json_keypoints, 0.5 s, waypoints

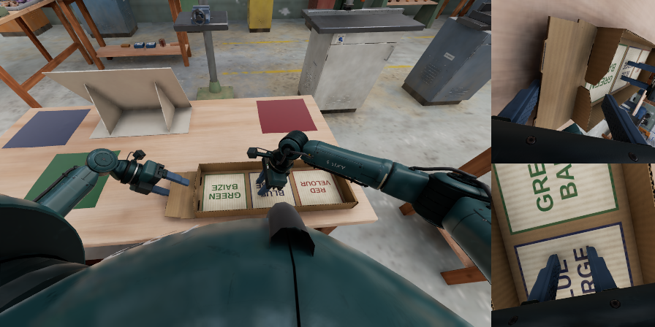R 431 19 24, -8 33 -94, 97 24 0, 36. L 363 279 49, 17 -70 -69, 17 -67 72, 80. Base. Head 10 52. Camera 103 13 564, 61 11 -79, 17 -98 0
{"right": {"points": [441.4, -20.8, 136.6, 404.1, 12.2, 23.9, 458.6, 25.9, 23.9]}, "left": {"points": [342.4, 362.6, 132.1, 371.6, 245.1, 84.9, 354.7, 312.3, 12.9]}, "base": [0.0, 0.0, 0.000], "head": [0.175, 0.907]}

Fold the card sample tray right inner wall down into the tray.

{"right": {"points": [441.5, -20.5, 127.3, 404.2, 13.1, 14.8, 458.7, 26.7, 14.8]}, "left": {"points": [342.7, 360.8, 132.7, 371.9, 243.3, 85.5, 355.0, 310.4, 13.6]}, "base": [0.1, 0.0, 0.000], "head": [0.173, 0.907]}
